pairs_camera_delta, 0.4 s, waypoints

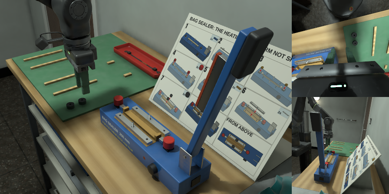R -175 -31 864, 0 83 55, -48 -49 73, 34. Base. Camera 571, 1 -83 -55

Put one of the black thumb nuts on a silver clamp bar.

position x=-52 y=-15 z=+39 rotation rx=-0.1 ry=-24.0 rz=-15.5
